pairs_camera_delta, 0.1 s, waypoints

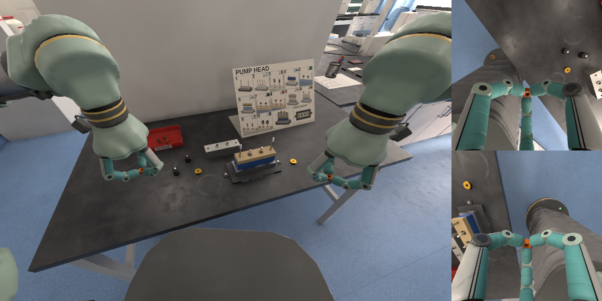R 226 63 364, 0 71 71, -32 67 -67, 11, tips 0 -13 132, 12 7 132, -12 7 132. L -194 51 381, 0 71 71, -24 -69 69, 11, tips 0 14 132, 12 -6 132, -12 -7 133. Base. Head 3 45. Camera 1333, 0 -70 -71

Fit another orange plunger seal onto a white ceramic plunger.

R: position x=+0 y=+0 z=+0 rotation rx=+0.2 ry=-0.1 rz=-0.3 grip=-4 thumb thumb_x=+0 thumb_y=+1 thumb_z=-1 index index_x=-1 index_y=-1 index_z=-1 middle middle_x=+2 middle_y=-1 middle_z=-1 | L: position x=+0 y=+1 z=+0 rotation rx=+0.0 ry=-0.1 rz=+0.1 grip=-4 thumb thumb_x=+0 thumb_y=-2 thumb_z=+0 index index_x=-1 index_y=+1 index_z=-1 middle middle_x=+1 middle_y=+2 middle_z=-1 | base forward=+46 left=-91 turn_left=+0.2 | head pan=+0.2 tilt=+0.0
